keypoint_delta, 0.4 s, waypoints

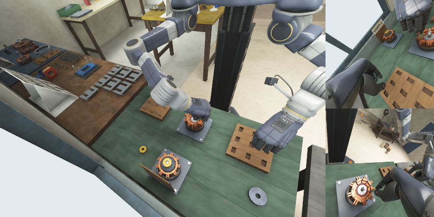R 65 520 356, 2 100 0, 99 -2 16, 0, tips 15 37 125, 17 49 125, 6 45 64, -10 42 57, -22 41 53. L 246 510 221, 0 100 0, 84 0 54, 5, tips 15 -33 124, 16 -61 125, 7 -44 74, -10 -40 66, -22 -39 60. Base. Camera 1441, -13 77 63, 99 17 0

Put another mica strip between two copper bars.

R507500501489500497490502496t502510497i501494497m500500500r500500500l500500500 L500500500496500497504500502t500500500i500501500m500500500r500500500l500500500 B500500500
